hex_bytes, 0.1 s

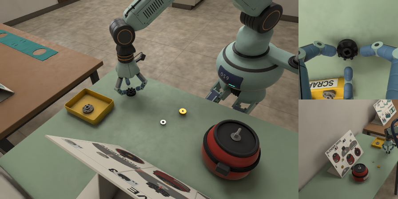R -99 510 571, 0 100 0, 34 0 -94, 47, tips 0 -32 132, 27 16 133, -28 16 133. Camera 537, -3 71 70, 100 4 0

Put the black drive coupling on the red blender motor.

800800800800800800AB6800800800800800800800800800
